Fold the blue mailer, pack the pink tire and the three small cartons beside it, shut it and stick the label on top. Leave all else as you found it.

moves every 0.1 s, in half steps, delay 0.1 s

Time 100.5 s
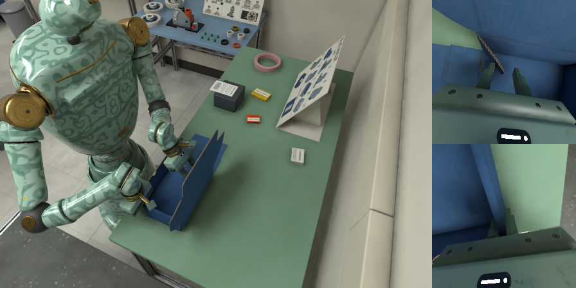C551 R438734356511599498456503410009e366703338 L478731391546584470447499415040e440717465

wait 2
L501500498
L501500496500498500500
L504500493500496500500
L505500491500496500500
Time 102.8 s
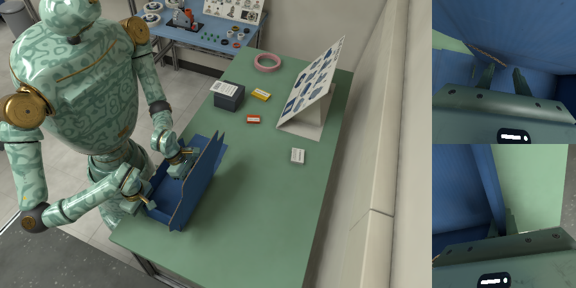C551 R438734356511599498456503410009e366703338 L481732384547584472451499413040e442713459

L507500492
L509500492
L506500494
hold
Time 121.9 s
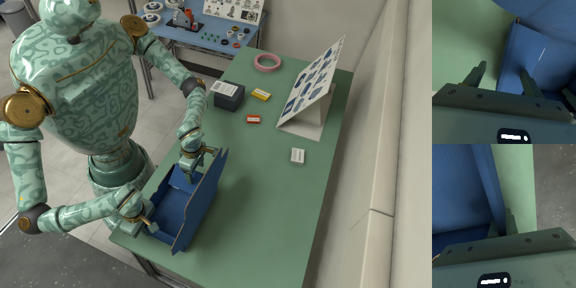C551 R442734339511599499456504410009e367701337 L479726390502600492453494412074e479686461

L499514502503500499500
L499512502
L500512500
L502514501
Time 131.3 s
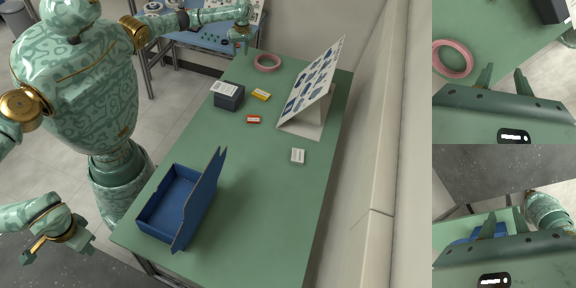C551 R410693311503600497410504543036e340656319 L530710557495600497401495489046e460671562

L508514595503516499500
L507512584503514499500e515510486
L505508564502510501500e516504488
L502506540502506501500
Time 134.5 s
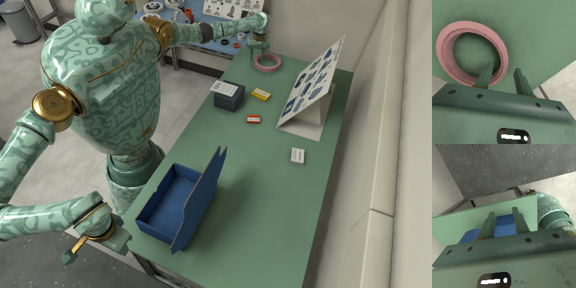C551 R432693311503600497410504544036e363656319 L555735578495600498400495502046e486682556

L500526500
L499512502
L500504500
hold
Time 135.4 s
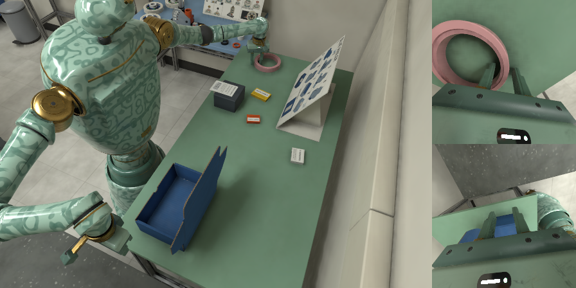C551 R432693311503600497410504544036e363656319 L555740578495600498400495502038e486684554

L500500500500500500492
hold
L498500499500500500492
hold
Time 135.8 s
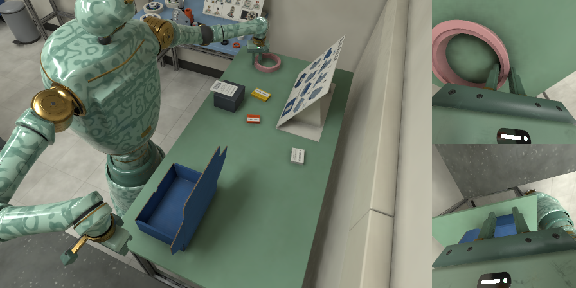C551 R432693311503600497410504544036e363656319 L555740578495600498400495502022e486684554

L498498499500500500494
hold
L500500500500500500494
hold
hold
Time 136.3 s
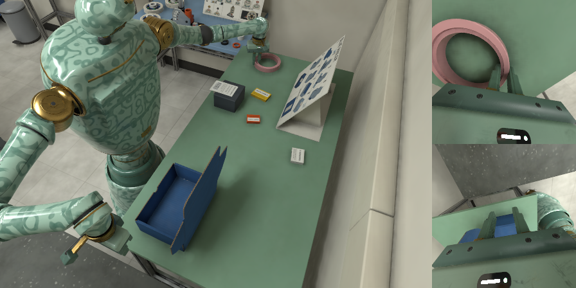C551 R432693311503600497410504544036e363656319 L555740578495600498400495501015e486684554

hold
L500488500
L499474497
L499452491500502500500
L497434484
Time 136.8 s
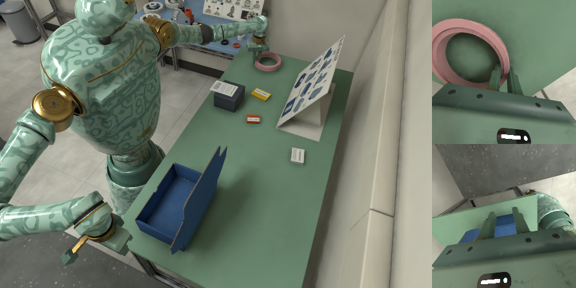C551 R432693311503600497410504544036e363656319 L555736577495600498400495502015e486684555

L499420470498504499500
L497422457498508499500
L494438439500512500500
L488456423500514500500
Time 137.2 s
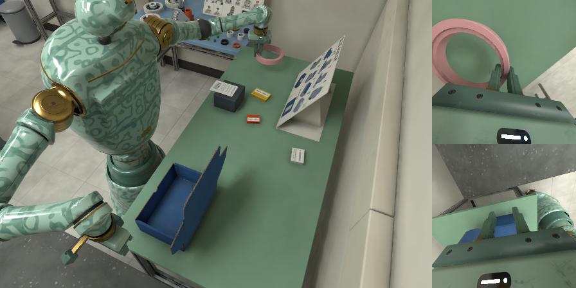C551 R432693311503600497410504544036e363656319 L555721570495600498400495506015e484679558

L481466412498516499500e489496509
L478470409497516501500
L477470411497516501500
L477468413497516501500
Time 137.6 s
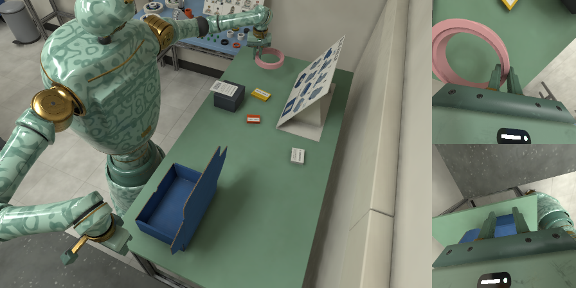C551 R432693311503600497410504544036e363656319 L552715552495600499402495517015e482677561

L477468413498518499500
L479470414498518499500
L476478411498516499500e516476501
L474484410498514499500e518476497
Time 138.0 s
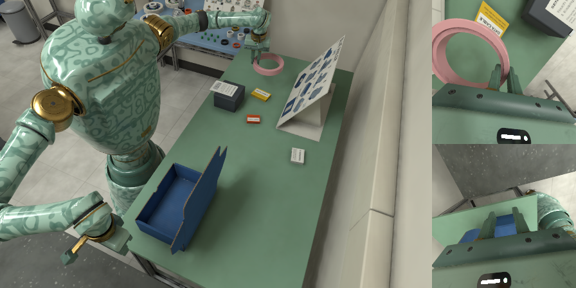C551 R432693311503600497410504544036e363656319 L547709534495600500405495529015e483671563

L470490407497516501500e521472494
L470490409498516499500e525460493
L468496415498514499500e527458494
L469496419498512499500e529466488
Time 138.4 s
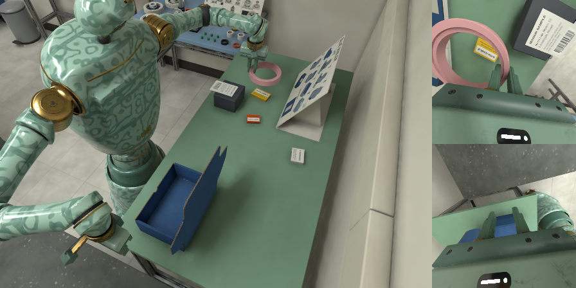C551 R432693311503600497410504544036e363656319 L541707515495600501408495540015e487664561

L469494419496512501500e530502478
L467490416496514499500e532536464
L466494416498516499500e537548455
L464494415498516499500e539542449
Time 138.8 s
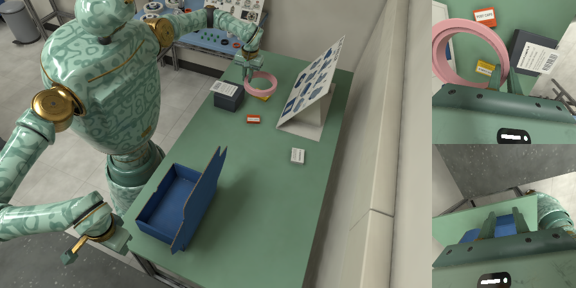C551 R432693311503600497410504544036e363656319 L535706498495600501413495548015e494664557

L462498413498516499500
L463494411498514499500
L459494410500514500500
L455496415500514500500
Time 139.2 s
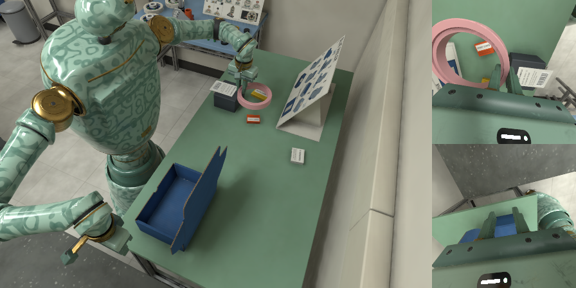C551 R432693311503600497410504544036e363656319 L527706480495600501418495558015e503671545

L447500421498514499500
L439504428498512499500
L433504433498510499500e529500442
L429502432497510501500
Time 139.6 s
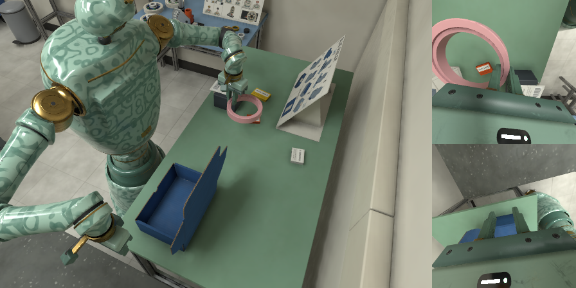C551 R432693311503600497410504544036e363656319 L516707463495600503424495565015e511674531

L431502432497512501500
L435504434497512501500
L436504436498510499500
L436502436498510499500e512510414
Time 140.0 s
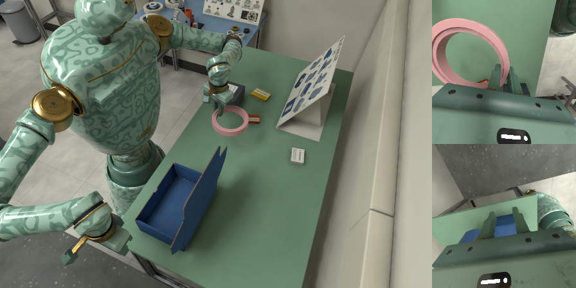C551 R432693311503600497410504544036e363656319 L502708449495600502430495571015e517674516

L434502435498512499500e505510409
L432502435499512502500e501508408
L432500437497510501500e496504406
L432502435498510499500e489504407
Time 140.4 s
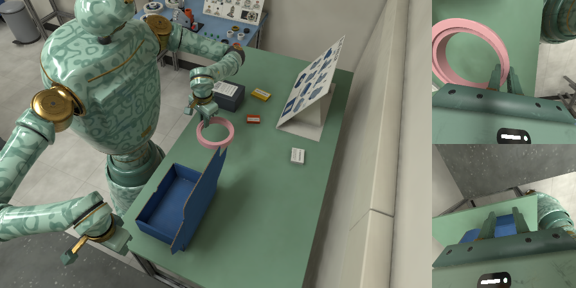C551 R432693311503600497410504544036e363656319 L489709435495600503436494576015e518675497

L439502428498510499500e482506404
L445504420497510501500e475504404
L455506415497510501500e474496410
L460506412498508499500
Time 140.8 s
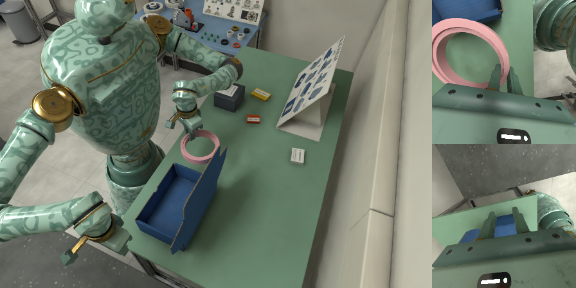C551 R432693311503600497410504544036e363656319 L476710419495600504442494581015e515675476

L462506415498508499500
L459508416497508501500
L461508417497508501500e446520431
L461508417496508499500e439520433
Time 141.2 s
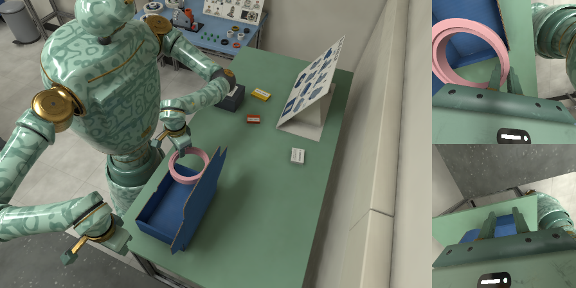C551 R432693311503600497410504544036e363656319 L468712401495600504447494584015e507675458

L465506418496508499500
L470506421e446498445
L475506425497504501500e450492451
L478506428
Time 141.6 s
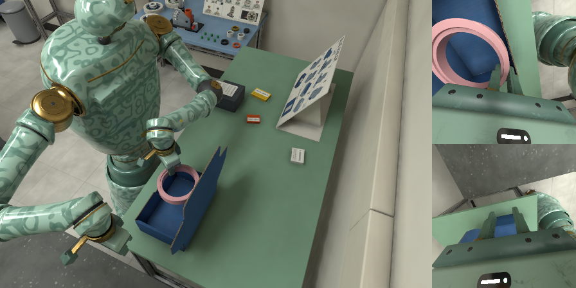C551 R432693311503600497410504544036e363656319 L461714384496600505451494587015e495676444

L482504438498504499500
L486504452e465488470
L492502470496502501500e484486484
L500500487
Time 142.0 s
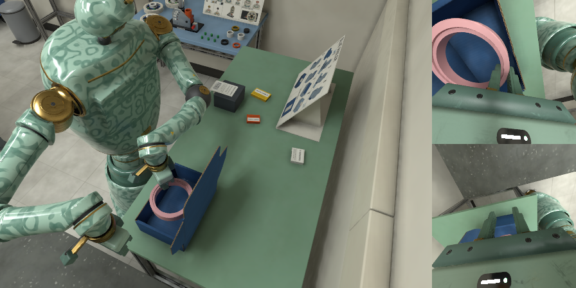C551 R432693311503600497410504544036e363656319 L457715372496600505453494588015e484674435

hold
hold
L500500500
L501510498
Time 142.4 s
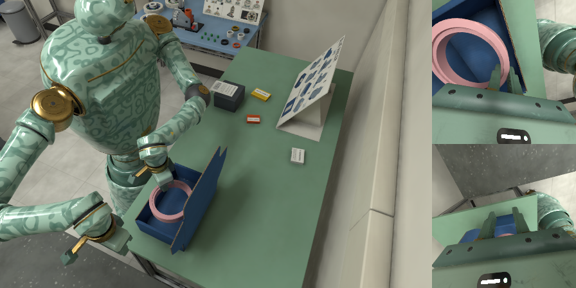C551 R432693311503600497410504544036e363656319 L458715371495600503453495588015e484673435

L503526497
L504548493
L503566490
L502572494
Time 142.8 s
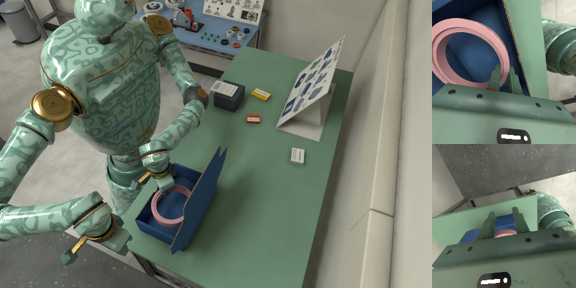C551 R432693311503600497410504544036e363656319 L458723370495600504453494588015e482677435

L502568501
L503556503
L503542503
L499524502
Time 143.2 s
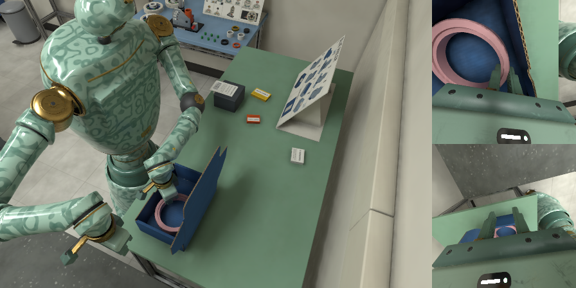C551 R432693311503600497410504544036e363656319 L459736369495600504453494588015e478684437

L499512502499500497500
hold
hold
hold
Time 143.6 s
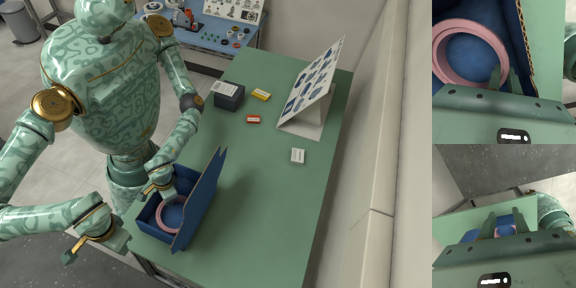C551 R432693311503600497410504544036e363656319 L459739369496600503453495588015e478686438

L500500500500500500514
L500500500500500500509
hold
hold
hold
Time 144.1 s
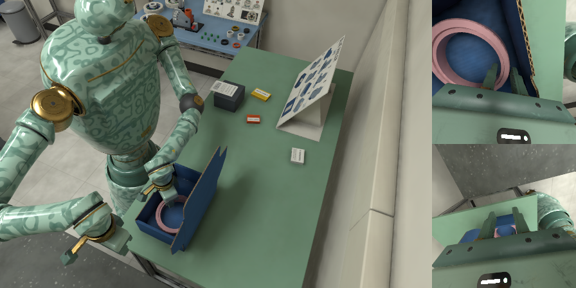C551 R432693311503600497410504544036e363656319 L459739369496600503453495588029e478686438

hold
hold
L499490502
L500476500
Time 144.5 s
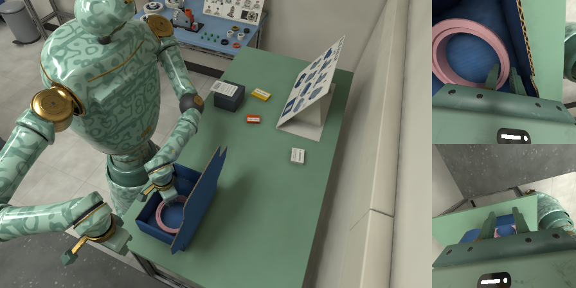C551 R432693311503600497410504544036e363656319 L459739369496600503453495588024e478686438

L500454500
L498434499
L497420501
L498418508
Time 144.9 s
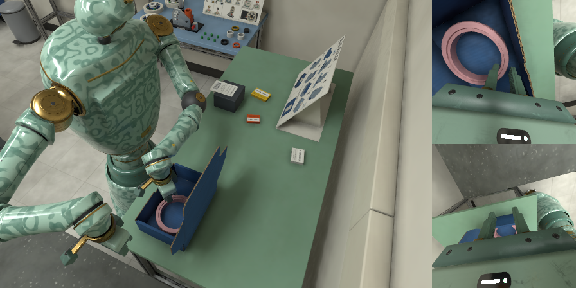C551 R432693311503600497410504544036e363656319 L459728369496600503453496588024e480682437

L511434531502498501500
L531454554502496501500
L543468570502494501500
L547476578502494501500e572492558
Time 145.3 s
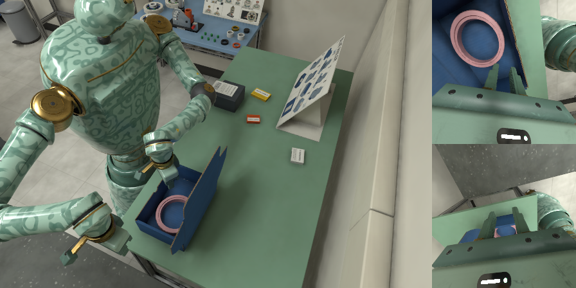C551 R432693311503600497410504544036e363656319 L463715377496600503452496587024e489675439

L548480580502494501500
L552484583502494501500
L557488581502494501500
L559494579502494501500e553496577
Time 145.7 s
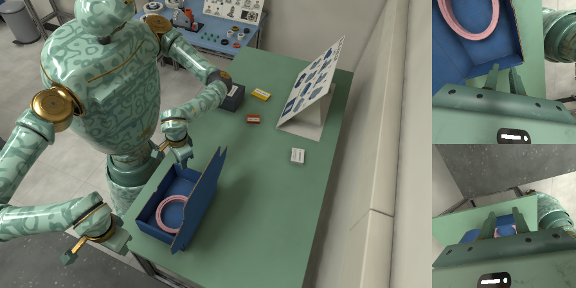C551 R432693311503600497410504544036e363656319 L473711393496600502448496585024e504673452

L560498577502494501500e546502579
L557500579504494501500e539504583
L557500579502494501500
L555500578502494501500
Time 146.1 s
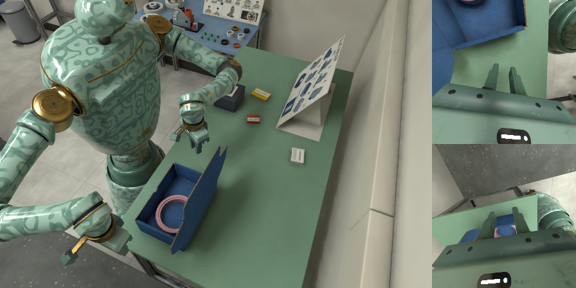C551 R432693311503600497410504544036e363656319 L485711410495600502444496583024e514673469

L555500580502494501500
L555498580502494501500e519498592
L555498580502494501500e511500592
L555498578502492501500e505498592
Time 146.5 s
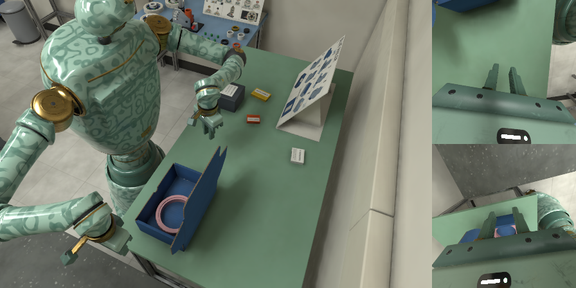C551 R432693311503600497410504544036e363656319 L496710426495600502441496580024e519672488

L558496577503492499500e501496590
L556496574503494499500
L559496573502494501500
L559498573500494500500
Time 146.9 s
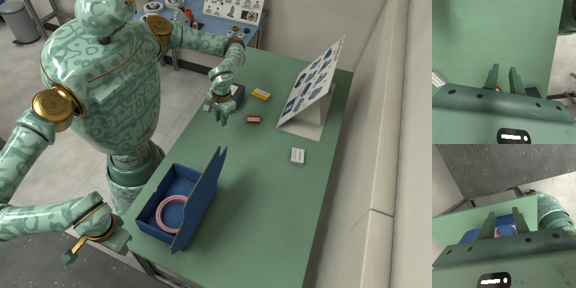C551 R432693311503600497410504544036e363656319 L508709442495600502437495577024e519672507

L556498576500494500500
L553498577500494500500
L555500578503494499500e472494575
L553506579503492499500e470496570
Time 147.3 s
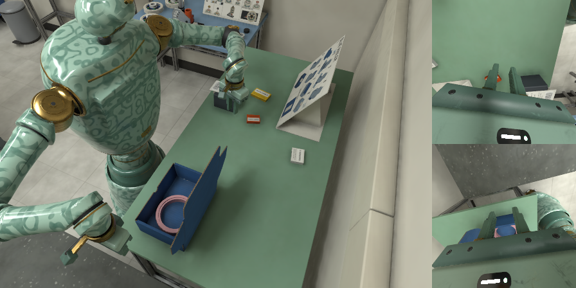C551 R432693311503600497410504544036e363656319 L520709458495600501434495575024e515670525

L552508581500492500500
L552510583500494500500
L552508583500494500500
L550506581501494498500
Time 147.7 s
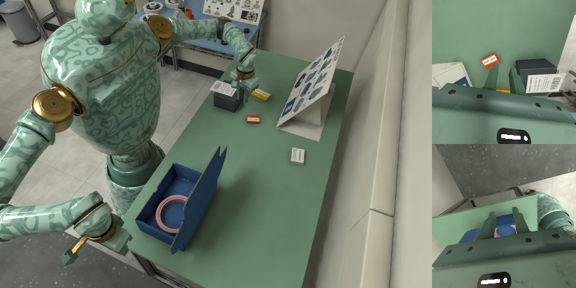C551 R432693311503600497410504544036e363656319 L531711475494600501430495571024e508668540

L551502577501494498500
L553502573503492499500
L552506575502492501500
L550510574500494500500
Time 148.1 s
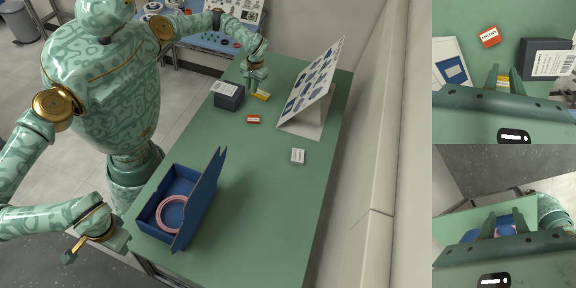C551 R432693311503600497410504544036e363656319 L542712491495600502426495567024e502663550

L549516570501494498500
L545522562501494498500
L541528557
L536532553500496500500
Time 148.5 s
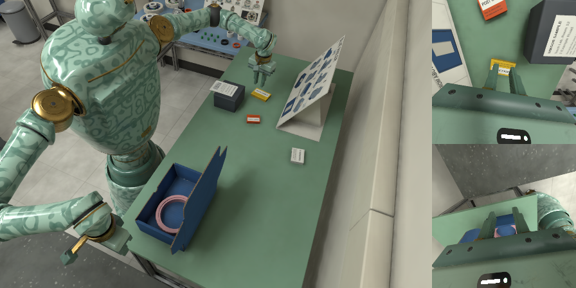C551 R432693311503600497410504544036e363656319 L552716506494600501424495564024e498660554

L528528544
L519522533501496498500
L509510518
hold
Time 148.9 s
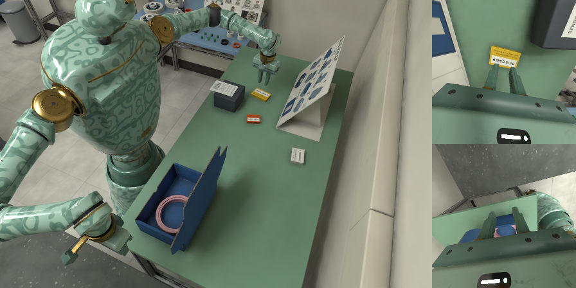C551 R432693311503600497410504544036e363656319 L557722514494600501422495563024e497661555

hold
hold
L500508500500500500540
L500516500500500500540
L497528501500500500540
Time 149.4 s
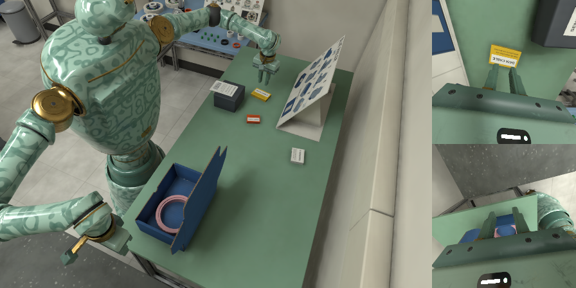C551 R432693311503600497410504544036e363656319 L558722514495600501422495563029e497661555

L499534504500500500540
L501540504500500500540
L501540503500500500540
L499536502500500500540
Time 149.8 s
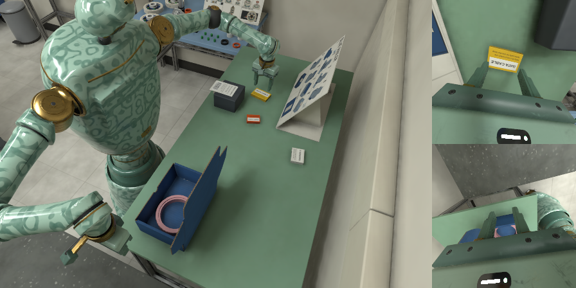C551 R432693311503600497410504544036e363656319 L558729515494600501422495563064e497663554

L497534501501500498526
L499532502
L500530500
L500524500
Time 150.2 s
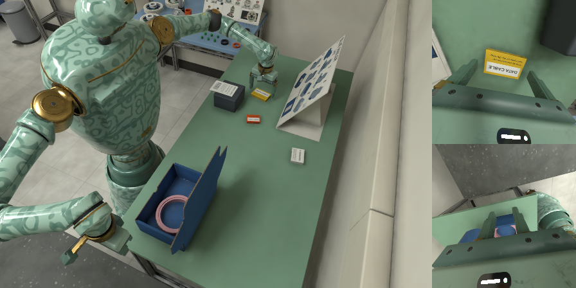C551 R432693311503600497410504544036e363656319 L558737515495600502422495563108e497666553

L500518500
hold
L500502500
hold
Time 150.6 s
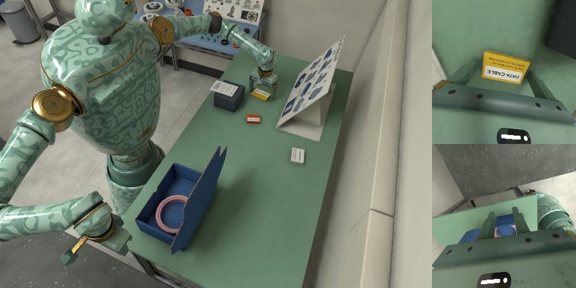C551 R432693311503600497410504544036e363656319 L558741515495600502422495563108e498668552

hold
L500498500500500500496
hold
L497500501500500500496
L497500501
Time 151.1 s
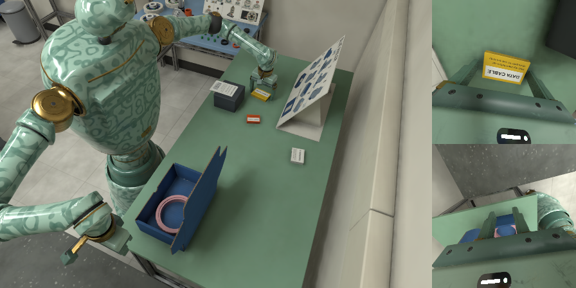C551 R432693311503600497410504544036e363656319 L558741515495600502422495563104e498668552

L500500500500500500496
L500498500
L500498500500500500496
hold
